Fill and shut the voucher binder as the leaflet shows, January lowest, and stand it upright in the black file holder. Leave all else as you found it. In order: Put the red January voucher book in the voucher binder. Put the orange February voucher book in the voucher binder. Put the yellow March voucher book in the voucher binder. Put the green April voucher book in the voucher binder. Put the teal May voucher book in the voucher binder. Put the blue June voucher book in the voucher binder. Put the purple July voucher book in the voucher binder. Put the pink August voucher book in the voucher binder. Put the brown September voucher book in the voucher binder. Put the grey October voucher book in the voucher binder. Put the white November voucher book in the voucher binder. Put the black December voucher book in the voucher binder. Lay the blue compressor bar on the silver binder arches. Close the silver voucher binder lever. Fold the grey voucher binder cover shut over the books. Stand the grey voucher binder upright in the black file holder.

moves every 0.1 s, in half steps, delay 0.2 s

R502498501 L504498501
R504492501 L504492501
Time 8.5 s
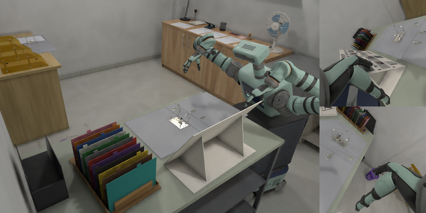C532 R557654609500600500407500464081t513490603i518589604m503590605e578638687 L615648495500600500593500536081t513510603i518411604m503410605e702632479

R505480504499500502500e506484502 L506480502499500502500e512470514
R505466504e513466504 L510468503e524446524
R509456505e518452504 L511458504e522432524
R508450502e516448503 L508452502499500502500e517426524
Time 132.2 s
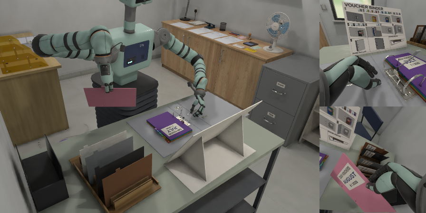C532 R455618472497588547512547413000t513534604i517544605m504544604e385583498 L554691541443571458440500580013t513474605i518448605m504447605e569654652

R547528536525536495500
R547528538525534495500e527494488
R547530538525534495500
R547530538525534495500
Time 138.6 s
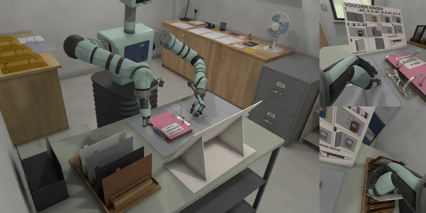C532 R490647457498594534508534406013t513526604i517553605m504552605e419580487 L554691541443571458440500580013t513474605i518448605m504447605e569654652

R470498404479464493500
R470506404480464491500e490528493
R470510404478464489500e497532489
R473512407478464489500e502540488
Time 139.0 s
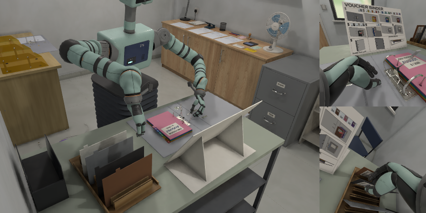C532 R483644432494598517536518409013t513526604i517553605m504552605e414586486 L554691541443571458440500580013t513474605i518448605m504447605e569654652

R476522417482468490500e511548487
R480534433485474493500e521548488
R489542463489484494500
R497540491
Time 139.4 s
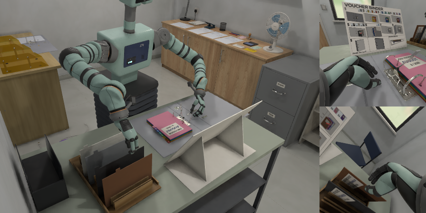C532 R478647414498600505557505418013t513526604i517553605m504552605e415593484 L554691541443571458440500580013t513474605i518448605m504447605e569653652

R501524503498500499500
hold
hold
hold
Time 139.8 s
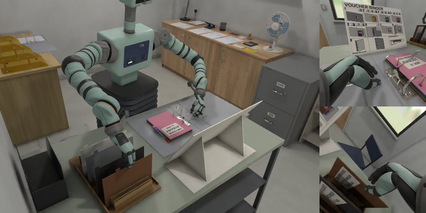C532 R477656408500600500563501422013t513526604i517553605m504552605e417598483 L554691541443571458440500580013t513474605i518448605m504447605e569654652

R499498504
hold
hold
hold
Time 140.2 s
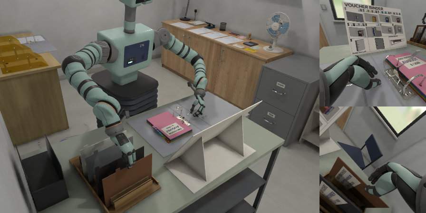C532 R477656408499600500563501422013t513526604i517553605m504552605e417598483 L554691541443571458440500580013t513474605i518448605m504447605e569654652

hold
hold
R501494504
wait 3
R501510504t500504500i500497500m500496500
R503522503
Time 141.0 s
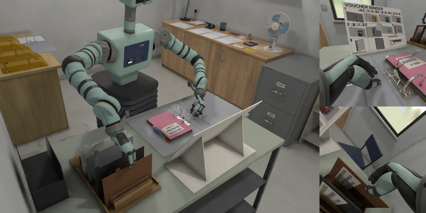C532 R477656408499600500563501422013t513526604i517553605m504552605e416598483 L554691541443571458440500580013t513474605i518448605m504447605e569654652

R501520503t500504500i500497500
R499510502498498499500t500504500i500497500m500496500
R499504502i501497500m500496500
Rt500503500i501496500m500496500
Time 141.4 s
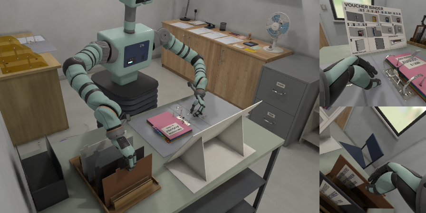C532 R477660408500600500563500423006t513530604i517550605m504548605e417600482 L554691541443571458440500580013t513474605i518448605m504447605e569654652

Rt500504500i500496500m500496500
R501496504t500499500i500496500m500501500
Ri500496500
Rt500503499i500498500m500499499
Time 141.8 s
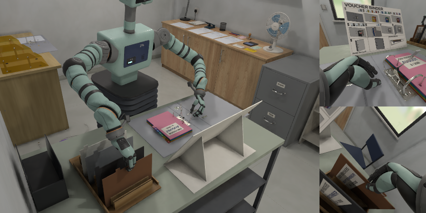C532 R477661408500600500564500423000t513532605i518546605m504545605e417601482 L554691541443571458440500580013t513474605i518448605m504447605e569654652

Rt501512496i499496498m500496499
R499492504t502519493i499492496m500493498
R499470504t502519492i499490495m500493497
R499444504
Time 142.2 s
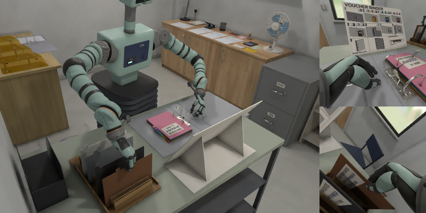C532 R478661408500600500564500423000t513533604i518545605m504545605e417601482 L554691541443571458440500580013t513474605i518448605m504447605e569654652

R499416504
R499398504i499490495
R499390504t502517493
R499390504e516460509
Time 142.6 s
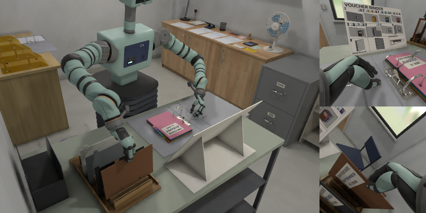C532 R477647408500600500564500423000t513535604i518544605m503544605e416596483 L554691541443571458440500580013t513474605i518448605m504447605e569654652

R499392504
R500392506502502501500
R495404523504506501500
R488420544507510504500
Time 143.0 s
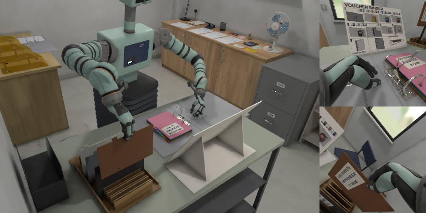C532 R477623409500600500563500423000t513535604i518545605m503544605e417588485 L554691541443571458440500580013t513474605i518448605m504447605e569653652

R478456570514518509500
R473490592520524510500
R470506600524524510500
R468510601524524510500
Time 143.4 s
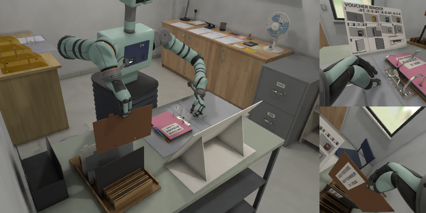C532 R474611420496600508555509417000t513535604i518545605m503544605e414580488 L554691541443571458440500580013t513474605i518448605m504447605e569653652

R470510602524526512500e458486520
R470512602525526512500
R474512601526528510500
R482514597527530509500
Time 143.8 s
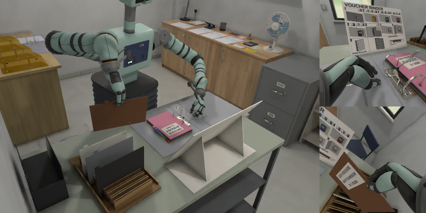C532 R467613443492597525536526411000t513535604i518545605m503544605e401577492 L554691541443571458440500580013t513474605i518448605m504447605e569653652

R499520582530530505500t501516493i499489495m500493496
R517526566531532501500
R530530556530534499500
R536532551528534498500
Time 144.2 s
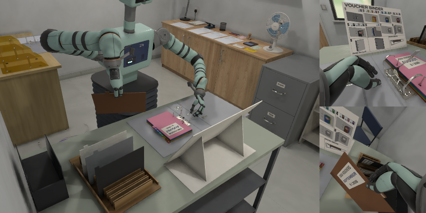C532 R465617462496589545514545412000t513535604i517545605m503544605e395577495 L554691541443571458440500580013t513474605i518448605m504447605e569653652

R534530551526536498500
R534528551527536496500
R534528551527534494500
R532530550527534496500
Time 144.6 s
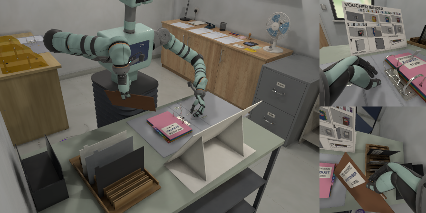C532 R473624474512579561492562422000t513535604i517545605m502544604e399576494 L554691541443571458440500580013t513474605i518448605m504447605e569653652

R533532548527534496500e516498495
R535534549527534494500
R535540547525534489500
R535550547524532485500
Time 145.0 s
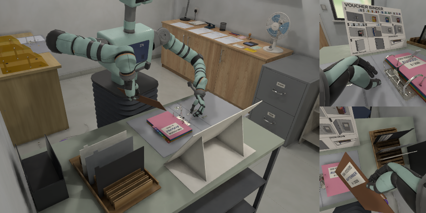C532 R483632486534563570474578443000t513535604i517545605m502544604e402576492 L554691541443571458440500580013t513474605i518448605m504447605e569653652

R533554546525532481500
R532558544524532478500
R533560542522532478500
R535560543522530478500
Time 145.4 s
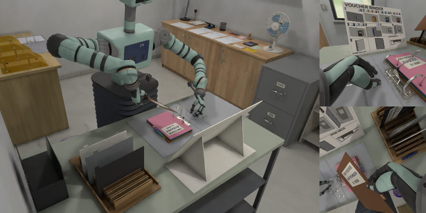C532 R491642495555546570473589462000t513535604i517545605m502543604e402580491 L554691541443571458440500580013t513474605i518448605m504447605e569653652

R533560542521528481500
R530562539518524485500t500516493
R524560529510516488500
R517556518504508493500e538526485
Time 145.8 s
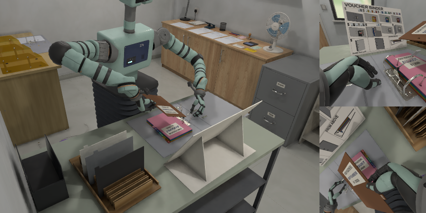C532 R499656504574526561480596483000t513535604i517545605m502543604e404586488 L554691541443571458440500580013t513474605i518448605m504447605e569653652

R513548512
R510538509
R504520508
R499506504
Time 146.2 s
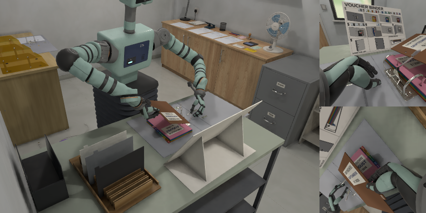C532 R503668507579521558483598488000t513534604i517545605m502543604e411592485 L554691541443571458440500580013t513474605i518448605m504447605e569654652

hold
hold
hold
hold
